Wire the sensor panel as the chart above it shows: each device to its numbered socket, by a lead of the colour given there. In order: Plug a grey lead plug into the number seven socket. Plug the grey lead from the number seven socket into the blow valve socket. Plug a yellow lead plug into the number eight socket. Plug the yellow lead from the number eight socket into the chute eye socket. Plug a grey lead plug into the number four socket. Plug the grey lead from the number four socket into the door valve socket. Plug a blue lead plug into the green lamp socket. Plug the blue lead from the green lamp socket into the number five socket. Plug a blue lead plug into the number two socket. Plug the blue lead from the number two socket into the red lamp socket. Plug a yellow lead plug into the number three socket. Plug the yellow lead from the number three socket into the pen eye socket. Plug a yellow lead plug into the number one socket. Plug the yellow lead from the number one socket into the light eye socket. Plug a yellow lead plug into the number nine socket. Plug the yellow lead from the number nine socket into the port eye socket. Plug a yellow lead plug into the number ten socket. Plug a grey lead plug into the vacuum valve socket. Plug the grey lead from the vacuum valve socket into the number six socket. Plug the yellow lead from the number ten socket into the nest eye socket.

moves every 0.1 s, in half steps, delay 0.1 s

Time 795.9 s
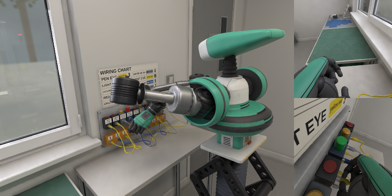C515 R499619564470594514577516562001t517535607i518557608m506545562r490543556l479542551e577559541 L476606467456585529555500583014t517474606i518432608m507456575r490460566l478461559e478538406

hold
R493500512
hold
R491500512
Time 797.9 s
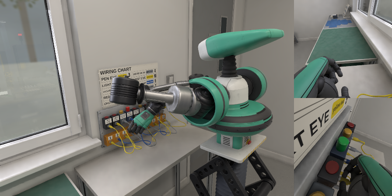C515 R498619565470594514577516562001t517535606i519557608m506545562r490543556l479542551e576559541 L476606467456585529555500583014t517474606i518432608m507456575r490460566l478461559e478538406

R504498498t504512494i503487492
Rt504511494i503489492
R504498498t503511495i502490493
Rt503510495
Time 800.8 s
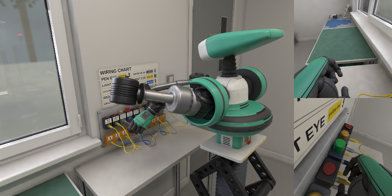C515 R499616564470594514578516561011t518529607i517565608m506543574r490540566l478539559e577558542 L476606468456585529555500583014t517474606i518432608m507456575r490460566l478461559e478538406

R510476497
R512480497
R516484499
R518488503
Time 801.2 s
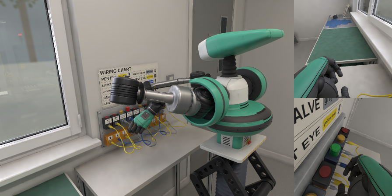C515 R501611563470594514577516561011t518529607i517565608m506543574r490540566l479539559e579555544 L476606468456585529555500583014t517474606i518432608m507456575r490460566l478461559e478538406

R520490507
R521492511
R519496511
R515498511
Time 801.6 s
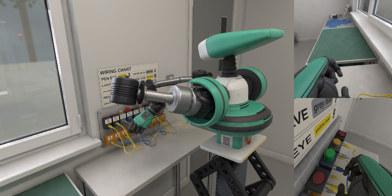C515 R505609565470594514577516561011t518529607i517565608m506543574r490540566l479539559e583554548 L476606468456585529555500583014t517474606i518432608m507456575r490460566l478461559e478538406

R510500507
hold
hold
hold
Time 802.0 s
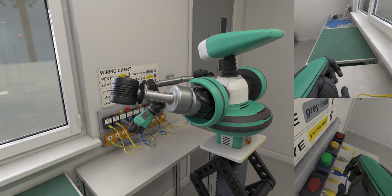C515 R507609566470594514577516561011t518529607i517565608m506543574r490540566l479539559e585554549 L476606468456585529555500583014t517474606i518432608m507456575r490460566l478461559e478538406

R496500496e496508500 L500500502e500512498
R491500489
R483500483502500502500
R475494481
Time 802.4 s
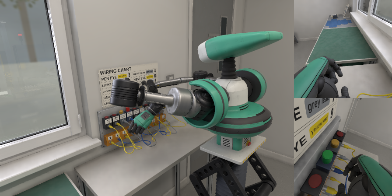C515 R506610565470594514577516561011t518529607i517565608m506543574r490540566l479539559e584555549 L476606468456585529555500583014t517474606i518432608m507456575r490460566l478461559e478540405

R473500474504498502500 L500500498
R470500470504498502500
R468500470504498504500
R468502472504500504500
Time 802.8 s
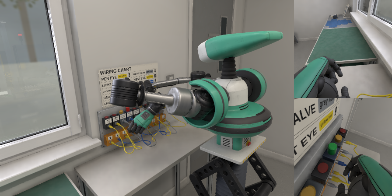C515 R500609559468593516577516562011t518529607i517565608m506543574r490540566l479539559e579555544 L476606468456585529555500583014t517474606i518432608m507456575r490460566l478461559e478539405

R471502476504500504500
R475502481504498504500
R479502487504498504500
R481502489504500502500
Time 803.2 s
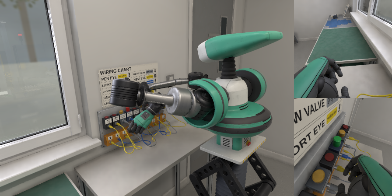C515 R493610554465592518576516563011t518529607i517565608m506543574r490540566l479539559e574556539 L476606468456585529555500583014t517474606i518432608m507456575r490460566l478461559e478539405

R482502493504500502500
R486502497506498504500
R492506500506500506500
R496508504506500506500
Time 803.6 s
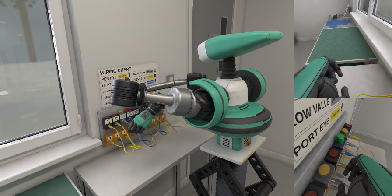C515 R490610553463590522575516564011t518529607i517565608m506543574r490540566l479539559e572556535 L476606468456585529555500583014t517474606i518432608m507456575r490460566l478461559e478539405

R496512506506500504500
R496514504506502504500e500518500
R496512502506502504500e502522502
R498510502504500504500e502518502
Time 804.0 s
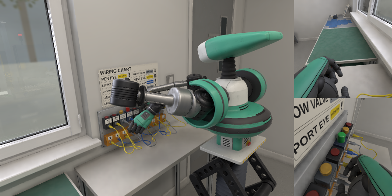C515 R489613554460588525575516564011t518529607i517565608m506543574r490540566l479539559e571558535 L476606468456585529555500583014t517474606i518432608m507456575r490460566l478461559e478540405

hold
hold
hold
hold
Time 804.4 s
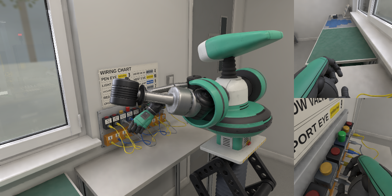C515 R488614555458587527575516565011t518529607i517565608m506543574r490540566l479539559e572561535 L476606468456585529555500583014t517474606i518432608m507456575r490460566l478461559e478539405

R500500500
R500502500
R500504500
R500508500
R500510500
